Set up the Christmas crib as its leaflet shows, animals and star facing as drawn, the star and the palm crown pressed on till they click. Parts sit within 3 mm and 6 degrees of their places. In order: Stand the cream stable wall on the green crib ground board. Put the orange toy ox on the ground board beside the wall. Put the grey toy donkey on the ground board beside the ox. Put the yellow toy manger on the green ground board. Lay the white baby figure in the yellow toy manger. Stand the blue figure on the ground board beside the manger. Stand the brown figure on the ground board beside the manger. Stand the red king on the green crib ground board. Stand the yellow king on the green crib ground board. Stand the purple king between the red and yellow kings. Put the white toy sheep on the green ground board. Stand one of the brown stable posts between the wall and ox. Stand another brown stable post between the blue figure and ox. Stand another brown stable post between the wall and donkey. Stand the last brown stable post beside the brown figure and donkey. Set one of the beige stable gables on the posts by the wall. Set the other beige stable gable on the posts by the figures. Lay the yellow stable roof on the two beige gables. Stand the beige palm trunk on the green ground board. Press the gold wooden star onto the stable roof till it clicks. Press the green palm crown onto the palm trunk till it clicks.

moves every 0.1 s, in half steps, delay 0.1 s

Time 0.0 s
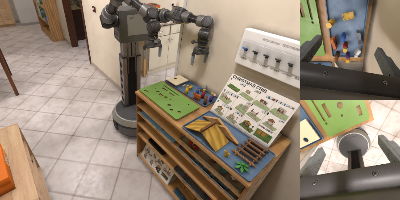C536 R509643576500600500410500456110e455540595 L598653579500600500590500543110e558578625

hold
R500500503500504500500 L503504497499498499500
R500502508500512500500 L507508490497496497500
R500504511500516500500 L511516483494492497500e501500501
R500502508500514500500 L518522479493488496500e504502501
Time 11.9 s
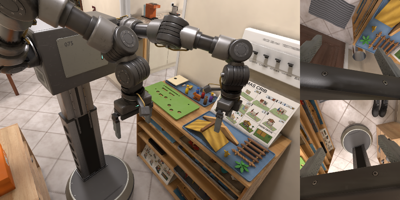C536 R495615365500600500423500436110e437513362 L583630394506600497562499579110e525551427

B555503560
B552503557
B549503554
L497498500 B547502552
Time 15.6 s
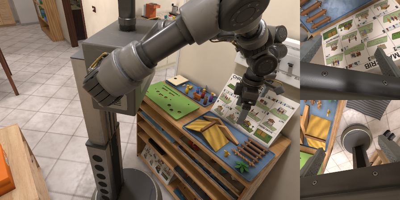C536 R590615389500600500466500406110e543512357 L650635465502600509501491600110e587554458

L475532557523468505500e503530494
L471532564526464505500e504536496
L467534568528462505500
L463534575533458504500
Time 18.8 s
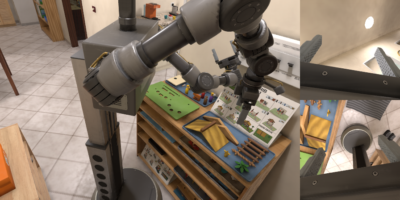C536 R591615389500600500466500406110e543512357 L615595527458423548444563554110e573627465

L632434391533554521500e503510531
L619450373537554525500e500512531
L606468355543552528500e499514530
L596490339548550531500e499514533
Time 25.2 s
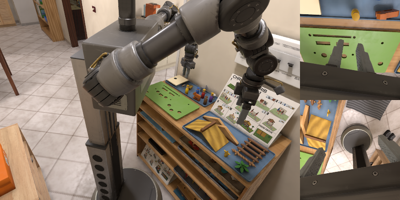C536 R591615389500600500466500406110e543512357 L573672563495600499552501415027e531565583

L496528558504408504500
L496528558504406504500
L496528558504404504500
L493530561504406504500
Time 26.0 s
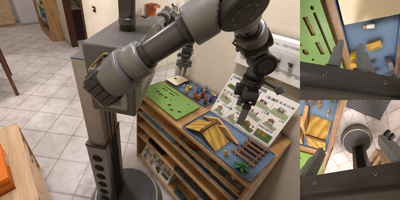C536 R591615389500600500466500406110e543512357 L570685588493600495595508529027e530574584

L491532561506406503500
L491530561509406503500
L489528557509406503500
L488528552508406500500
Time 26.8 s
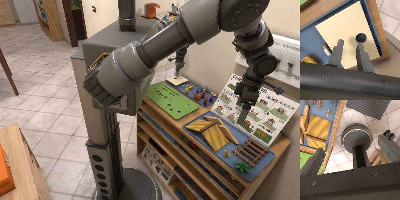C536 R591615389500600500466500406110e543512357 L565697611497600496495504600027e528590583

L489518537507426496500
L489518531506440497500
L493520518503464497500
L497520509501484499500
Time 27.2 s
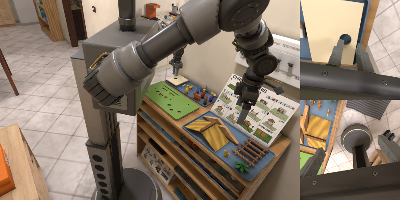C536 R591615389500600500466500406110e543512357 L562701618499600500444500583027e527596582

L499514501
hold
hold
hold
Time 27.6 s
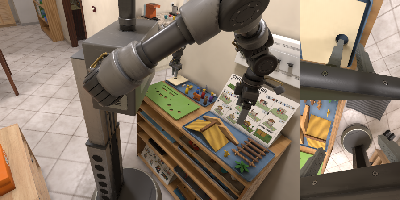C536 R591615389500600500466500406110e543512357 L562704619500600500438500579027e527600580

hold
hold
L500512500
L500522500
L499528499
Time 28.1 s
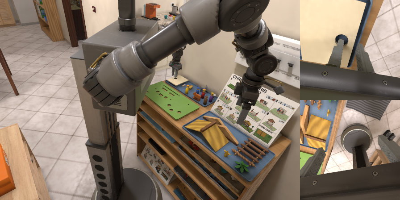C536 R590615389500600500466500406110e543512357 L562705619500600500439500579027e528601580

L499522501
hold
hold
hold
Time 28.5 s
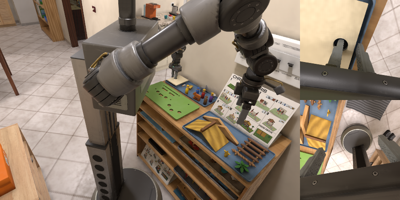C536 R591615389500600500466500406110e543512357 L562709620500600500439500579027e530606577

L500500500500500500473
hold
hold
hold
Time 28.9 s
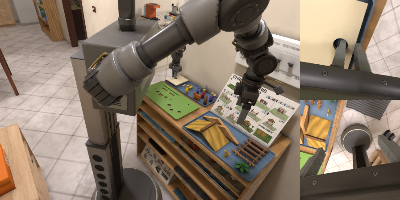C536 R590615389500600500466500406110e543512357 L562709620500600500439500579017e531606577

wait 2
L499484499
L500470497499502496500
L504464499493506485500
L508468494484512473500e449470523
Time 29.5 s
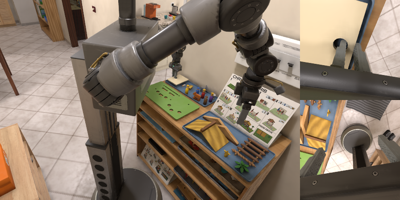C536 R591615389500600500466500406110e543513357 L562706620501600500439500579017e528603579

L514470494480516463500e448488519
L520474494478518454500
L523476494480522446500
L524474496487524442500
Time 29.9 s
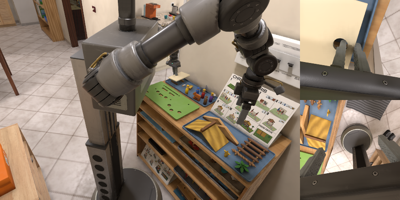C536 R590615389500600500466500406110e543512357 L565700618523596487450523583017e517599583

L525470494495524439500
L527464493505522438500
L528458491516518438500
L528456488528516438500
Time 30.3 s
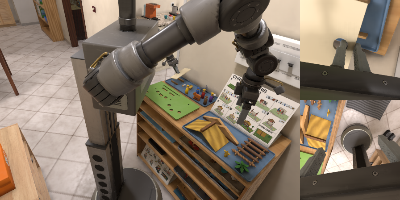C536 R591615389500600500466500406110e543512357 L570694618557579478478541589017e504603583

L528456486535512439500
L527456481542506443500
L522456477550502449500
L515456470558498453500
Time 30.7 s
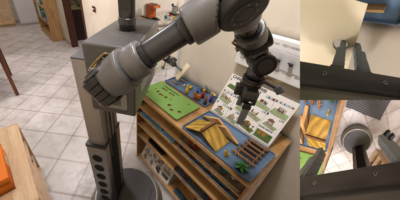C536 R590615389500600500466500406110e543512357 L576686615582555488500522598017e485611579

L510458462563494458500
L501462456566490467500e427546448
L492466451572488475500
L485470444578486484500
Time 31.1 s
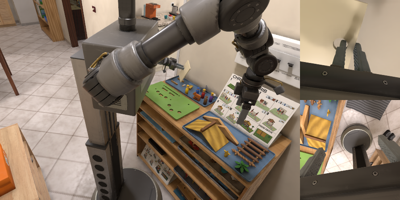C536 R590615389500600500466500406110e543512357 L578677609594532510497478597017e469620569

L477474435579484494500
L465478427581482506500
L451484421579482519500
L441490414578482532500
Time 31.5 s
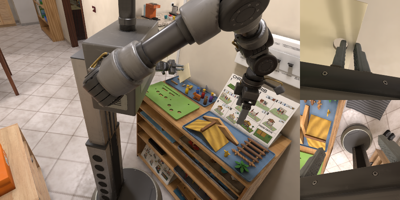C536 R591615389500600500466500406110e543512357 L574672597593517533487430570017e457627558

L436496411573484540500
L437502416561486546500
L446514430549490545500
L464536454533494532500
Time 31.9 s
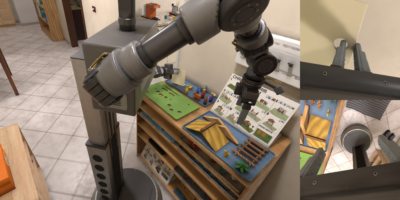C536 R590615389500600500466500406110e543512357 L561671579582521553506404528017e447632544

L481550476519498518500
L493546493
L497530500
hold
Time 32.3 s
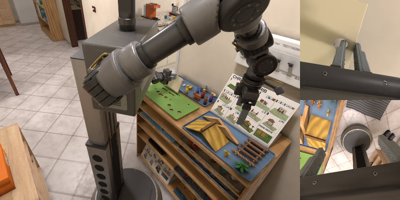C536 R591615389500600500466500406110e543512357 L556678573577525559521403514017e445638534

hold
hold
hold
L500504500
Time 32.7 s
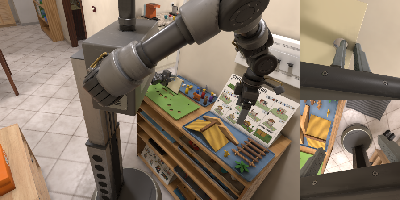C536 R590615389500600500466500406110e543512357 L556680573577525559521403514017e445638534

L500508500
L499512501
L497512500
L499508499
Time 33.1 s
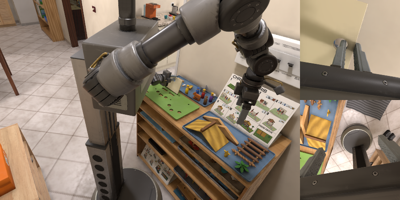C536 R591615389500600500466500406110e543512357 L556682573577525559521403514017e446639534

L501504496
L503502497
L503502497500498500500
L500502500499498499500
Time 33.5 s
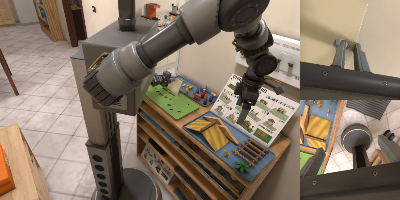C536 R591615389500600500466500406110e543512357 L556683573577525559521403514017e446639533

L499500501
L499500504499500499500
L501500504
hold
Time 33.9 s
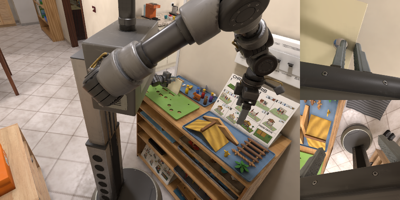C536 R591615389500600500466500406110e543512357 L556683573577525559520403515017e446640533

L499500499503500497500
L490500493508500489500
L481502487514500480500
L476506482518500473500
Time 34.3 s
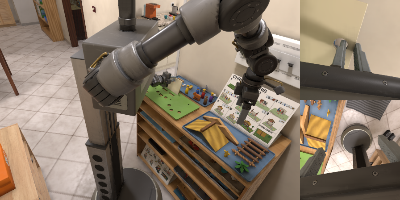C536 R591615389500600500466500406110e543512357 L556683573578521559517402513017e446641531

L474506480520500472500
L481504485514500480500
hold
hold
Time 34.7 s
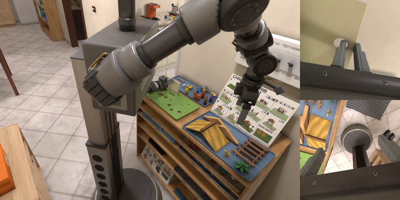C536 R590615389500600500466500406110e543512357 L552684570579502561501400501017e447646522

L500500500
hold
L500500500500500500514
L500500500500500500510
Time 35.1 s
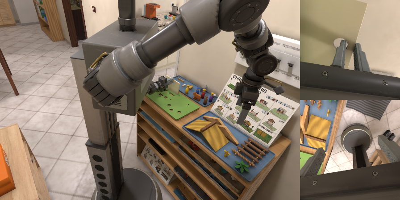C536 R591615389500600500466500406110e543512357 L551684569579500561500400500017e447646522

hold
hold
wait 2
L487500490
L477496480
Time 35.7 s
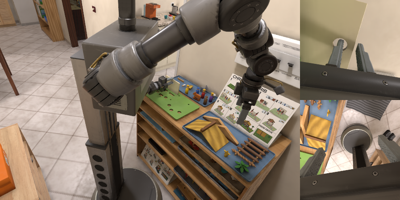C536 R591615389500600500466500406110e543512357 L551685569579500561500400500027e447646522

L469474478
L474448480500502500507
L511428474506518497500
L555422464508536491500e501464574
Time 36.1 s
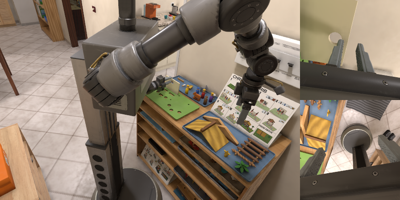C536 R591615389500600500466500406110e543512357 L547680565580501560500400501027e441642520

L587434457513548487500
L596450454513554487500
L597460452513558487500
L591464452513560490500
